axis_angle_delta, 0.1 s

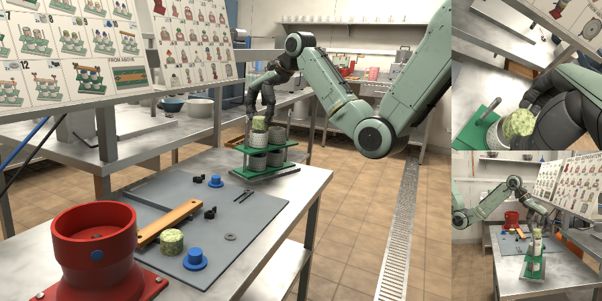R 513 -357 210, 0 0 -100, 74 -67 0, 43, tips 19 24 148, 31 87 150, 8 87 150, -14 51 67. Base. Camera 424 715 442, 17 -93 -31, -98 -19 4

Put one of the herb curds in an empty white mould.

position: 0.1 0.1 -0.4; gripper: 2.9; thumb: 0.0 0.8 -0.1; index: -0.1 -0.3 -0.1; middle: 0.0 -0.4 -0.1; ring: 0.0 0.0 0.0
